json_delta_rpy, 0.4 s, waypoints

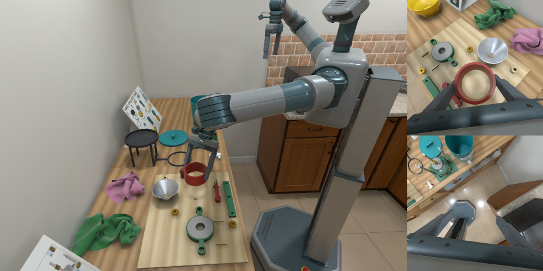R 395 -272 515, 0 0 -100, -19 -98 0, 128. L 506 440 107, 4 49 -87, 100 -8 0, 107. Base. Camera 93 1114 771, 41 -76 -51, -88 -47 -1

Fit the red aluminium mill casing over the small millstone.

{"right": {"position": {"x": 0.2, "y": -0.8, "z": -0.1}, "rotation": {"roll": 0.1, "pitch": 0.0, "yaw": 0.0}}, "left": {"position": {"x": 52.1, "y": -117.0, "z": 107.1}, "rotation": {"roll": 0.3, "pitch": 0.2, "yaw": -17.4}, "grip": 0.76}, "base": {"forward": 0.1, "left": 0.0, "turn_left": 0.0}}
